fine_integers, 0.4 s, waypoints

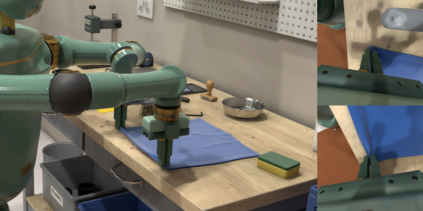R 564 -45 922, 1 0 -100, 78 63 1, 5. L 382 172 922, 0 0 -100, 78 63 0, 5. Camera 786 -1235 1459, -19 93 -31, 97 22 5
56415,-4541,92177,13583,28283,84,466,38173,17229,92250,13572,28314,-50,483

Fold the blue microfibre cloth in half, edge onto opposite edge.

56452,-4480,99646,13443,28039,485,0,38264,17376,99417,13526,28234,112,0
